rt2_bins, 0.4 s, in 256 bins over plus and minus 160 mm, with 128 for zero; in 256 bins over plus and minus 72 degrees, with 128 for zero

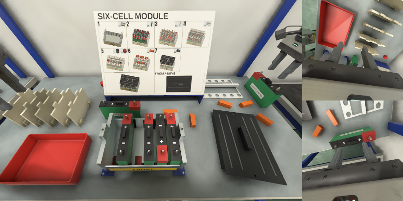R 525 -508 146, 0 0 -100, 100 0 0, 50. L 320 342 217, 0 0 -100, 99 15 0, 50. Base. Head 0 49. Camera 118 0 431, 66 0 -75, 0 -100 0

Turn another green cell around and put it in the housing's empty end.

0 127 129 101 128 128 129 140 128 128 128 128 128 128 140 128 128 128 128 128
